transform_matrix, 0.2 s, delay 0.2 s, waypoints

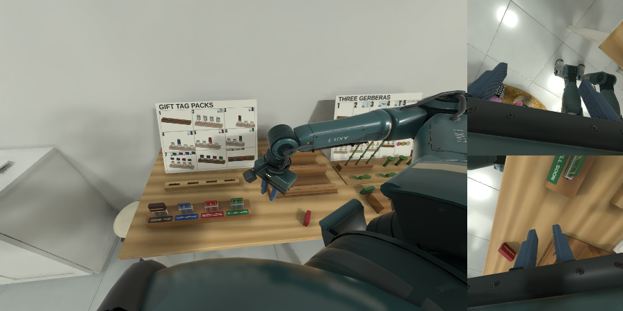R 305 -274 107, 0 0 -100, 97 24 0, 24. L 351 378 212, 0 0 -100, 0 -100 0, 110. Base. Head -28 42. Camera 103 -40 532, 66 -35 -67, -47 -88 0
right matrix: -0.244 0.970 -0.001 0.305 0.970 0.244 0.001 -0.274 0.001 -0.001 -1.000 0.107; gripper: 0.024
left matrix: 1.000 0.000 0.002 0.351 0.000 -1.000 -0.003 0.378 0.002 0.003 -1.000 0.212; gripper: 0.110
base: 0.000 0.000 0.000
head: -0.490 0.734

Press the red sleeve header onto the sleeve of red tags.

right matrix: -0.467 0.884 -0.001 0.262 0.884 0.467 -0.003 -0.344 -0.002 -0.002 -1.000 0.089
left matrix: 1.000 0.000 0.002 0.352 0.000 -1.000 -0.003 0.378 0.002 0.003 -1.000 0.213
head: -0.479 0.736
